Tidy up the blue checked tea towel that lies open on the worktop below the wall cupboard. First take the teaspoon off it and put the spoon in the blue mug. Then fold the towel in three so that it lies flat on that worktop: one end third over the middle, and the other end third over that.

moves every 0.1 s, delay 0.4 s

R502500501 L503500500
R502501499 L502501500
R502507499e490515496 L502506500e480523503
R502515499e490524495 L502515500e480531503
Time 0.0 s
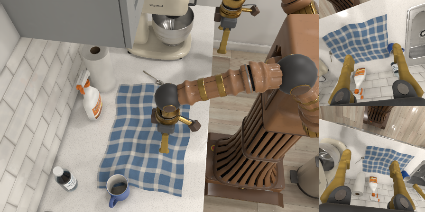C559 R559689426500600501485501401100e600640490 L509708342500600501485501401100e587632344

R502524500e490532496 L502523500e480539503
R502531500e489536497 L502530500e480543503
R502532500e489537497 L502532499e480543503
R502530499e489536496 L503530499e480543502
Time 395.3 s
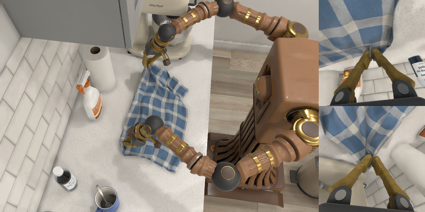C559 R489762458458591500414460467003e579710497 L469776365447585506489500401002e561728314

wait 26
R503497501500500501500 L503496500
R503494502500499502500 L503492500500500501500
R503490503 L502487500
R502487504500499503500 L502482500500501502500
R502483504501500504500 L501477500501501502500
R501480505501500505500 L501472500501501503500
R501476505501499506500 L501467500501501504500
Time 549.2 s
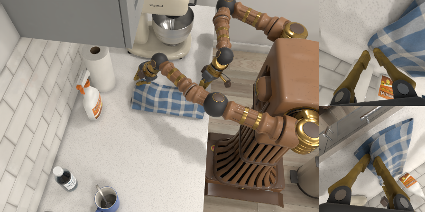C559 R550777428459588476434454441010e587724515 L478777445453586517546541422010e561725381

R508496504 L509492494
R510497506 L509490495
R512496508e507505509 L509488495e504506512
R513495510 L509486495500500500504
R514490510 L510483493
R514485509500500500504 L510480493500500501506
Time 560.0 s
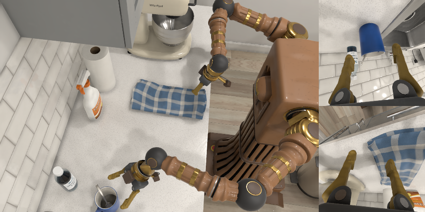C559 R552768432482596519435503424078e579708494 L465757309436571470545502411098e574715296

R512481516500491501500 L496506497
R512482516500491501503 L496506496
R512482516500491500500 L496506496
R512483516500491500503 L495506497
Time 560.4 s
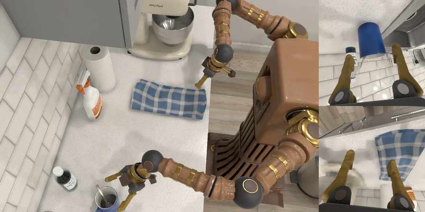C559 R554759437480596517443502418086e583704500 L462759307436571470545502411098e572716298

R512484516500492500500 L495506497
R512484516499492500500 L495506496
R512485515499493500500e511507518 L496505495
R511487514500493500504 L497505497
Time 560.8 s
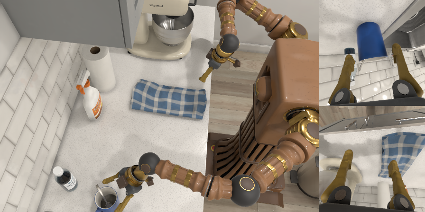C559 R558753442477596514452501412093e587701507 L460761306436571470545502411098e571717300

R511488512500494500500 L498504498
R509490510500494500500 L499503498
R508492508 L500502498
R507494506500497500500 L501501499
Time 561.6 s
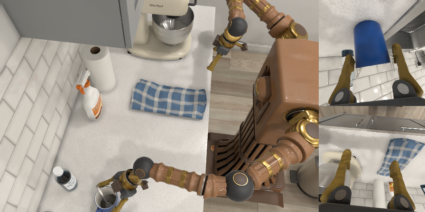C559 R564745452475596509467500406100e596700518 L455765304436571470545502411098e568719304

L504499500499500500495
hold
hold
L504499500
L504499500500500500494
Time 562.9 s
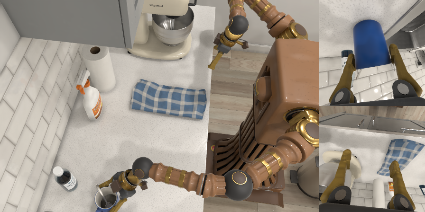C559 R564745453475596509468500405100e597700519 L454766304436570469544501410085e567719305

hold
hold
hold
hold
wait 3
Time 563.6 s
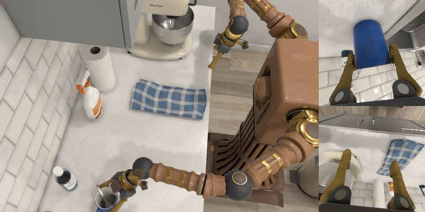C559 R564745453475596509468500405100e597700519 L454766304436570469544501410085e567719305

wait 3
L503498500
hold
L504496500
L505495501
L506494501
L506493502500499500500
L507494503500498500500
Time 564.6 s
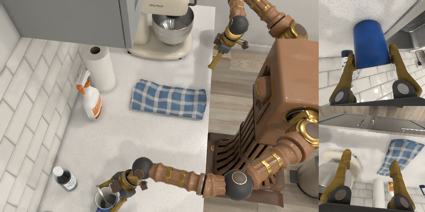C559 R564745453475596509468500405100e597700519 L454766304436570469544501410085e567719305

L507495504500497500500
L508496506500497501500e488508517
L509496508500496501500
L511498508500495500500
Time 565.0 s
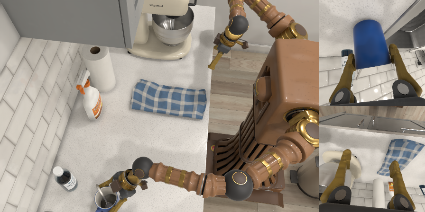C559 R564745453475596509468500405100e597700519 L455765304436570469545502411085e567719304

L511498509500495500500
L511498510500495500500
L511498510500495500500
L511498509500495500500
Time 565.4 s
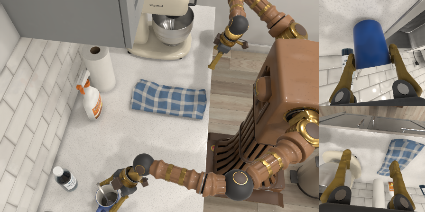C559 R564745453475596509468500405100e597700519 L456764306437570467548502412085e568719304

L511497509500495500500
L511497509499494500500
L511497510499494500500
L511498510500494500500
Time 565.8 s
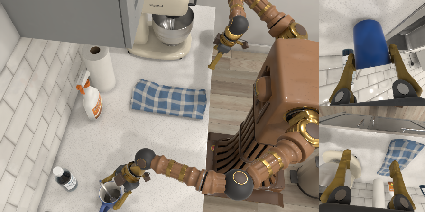C559 R564745453475596509468500405100e597700519 L458764309439570464553502415085e567718305

L510499509500495500500
L509500508500496500500
L508501506500497500500
L507501504
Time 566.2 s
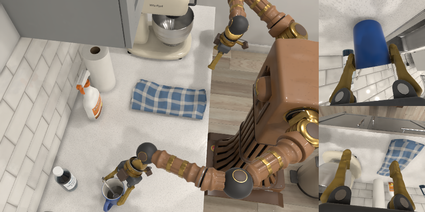C559 R564745453475596509468500405100e597700519 L461764312441570460558502419085e567717306

L506501502
L505502501500499500500
L504502500
L503502500
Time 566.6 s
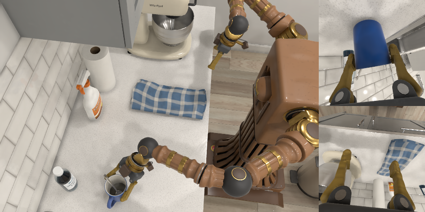C559 R564745453475596509468500405100e597700519 L463764315444570457562502422085e566716307

L503501500
L503500500
hold
hold
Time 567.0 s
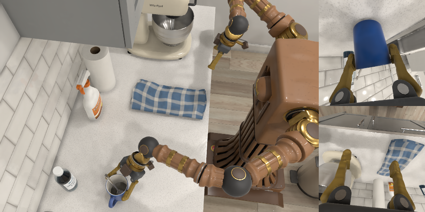C559 R564745453475596509468500405100e597700519 L463765315444570456563502423085e566717307

L503501500500500500509
hold
L503501499500500500514
L503501499500500500507
L503499499
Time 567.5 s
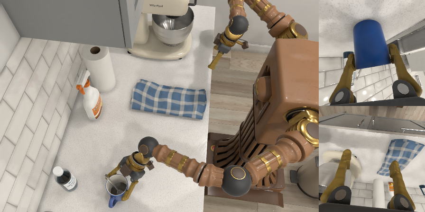C559 R564745453475596509468500405100e597700519 L463766315444570456563502423085e566717307

hold
hold
hold
L503499500500500500508
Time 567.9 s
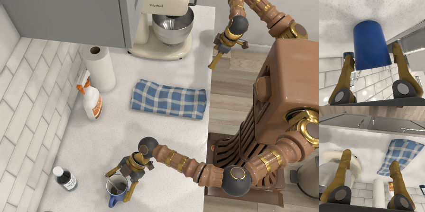C559 R564745453475596509468500405100e597700519 L463766315444570456563501423099e566717307

hold
hold
hold
L503497501
L504495503
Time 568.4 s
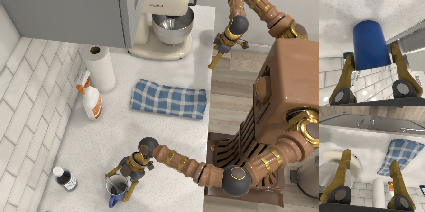C559 R564745453475596509468500405100e597700519 L463766315444570456563501423097e566717307

L506491505
L509488507
L512484509
L514480511e494499511
L517477513
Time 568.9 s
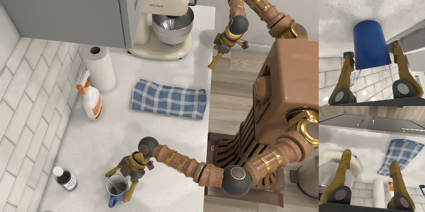C559 R564745453475596509468500405100e597700519 L463766315444570456563502423100e566717307

L520476514
L522475515
L524475515
L526477514501501499500
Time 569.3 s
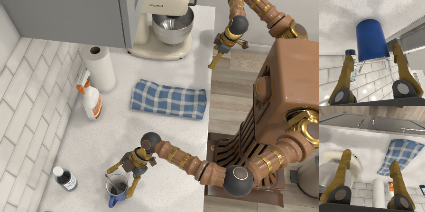C559 R564745453475596509468500405100e597700519 L466761318444570456563502422100e567714306

L527479513501502498500
L529481512502504497500
L531483510502507495500
L533484510503509493500e506499494
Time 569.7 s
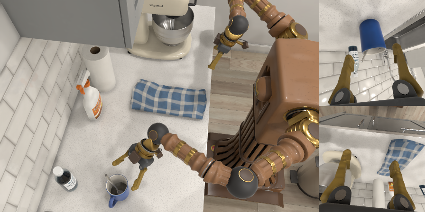C559 R564745453475596509468500405100e597700519 L472753323444570456563502422100e569711304

L535486509504512492500
L537488509504513491500
L538489509504513491500
L538490509504513491500
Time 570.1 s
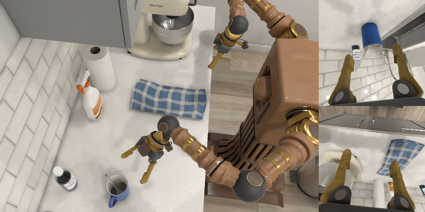C559 R564745453475596509468500405100e597700519 L481747327444572459560501420100e573707300

L538491510504512492500
L538492510504512492500
L539493510504512492500
L538494509504512492500e504503495
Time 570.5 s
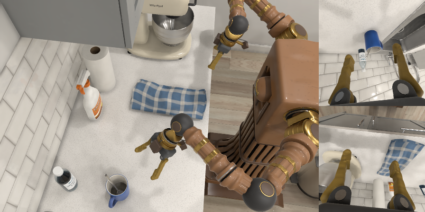C559 R564745453475596509468500405100e597700519 L492743330446578470548500412100e579707294

L535496508503511492500e502504497
L531497508503510493500
L527499507503508494500
L522498505502506495500
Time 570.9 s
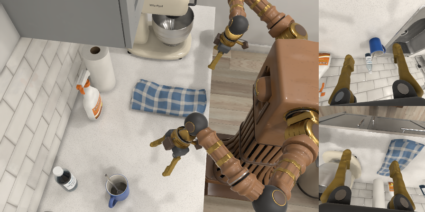C559 R564745453475596509468500405100e597700519 L504740334449584481536500407100e585706288

L518499504502505496500
L513499502501504497500
hold
hold
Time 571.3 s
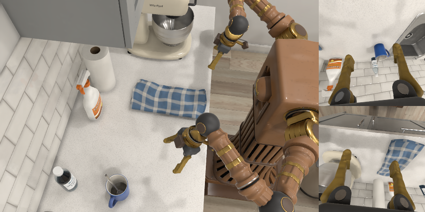C559 R564745453475596509468500405100e597700519 L514739336454588489524501403100e590708285

hold
hold
hold
hold
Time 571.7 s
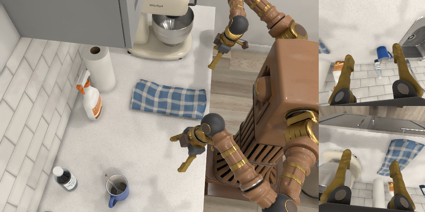C559 R564745453475596509468500405100e597700519 L519739337457590493520501402100e591708283

hold
hold
hold
hold
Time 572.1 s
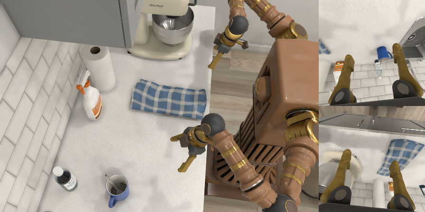C559 R564745453475596509468500405100e597700519 L519739337457590493519501402100e591708283

hold
hold
hold
hold
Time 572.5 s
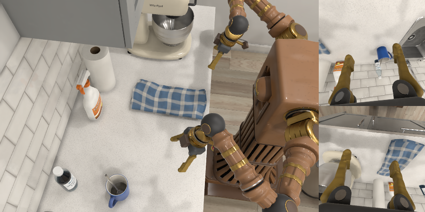C559 R564745453475596509468500405100e597700519 L519739337457590493519501402100e591708283

done
